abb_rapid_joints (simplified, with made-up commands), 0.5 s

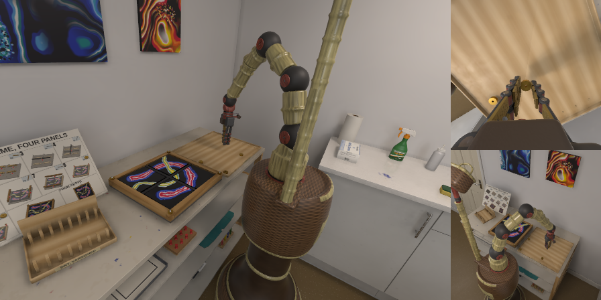R joints 29 18 29 97 0 34 -89, 505 -266 934, 1 -1 -100, 86 -50 1, 24. Torso joints 265. Base. Camera -106 883 1515, 41 -79 -45, -86 -51 10
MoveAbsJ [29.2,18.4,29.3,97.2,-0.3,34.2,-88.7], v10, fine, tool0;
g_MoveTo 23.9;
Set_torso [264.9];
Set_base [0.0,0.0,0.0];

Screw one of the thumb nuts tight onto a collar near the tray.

MoveAbsJ [22.7,7.4,31.4,108.8,-0.3,31.8,-112.3], v200, fine, tool0;
g_MoveTo 14.3;
Set_base [0.0,-0.1,0.0];
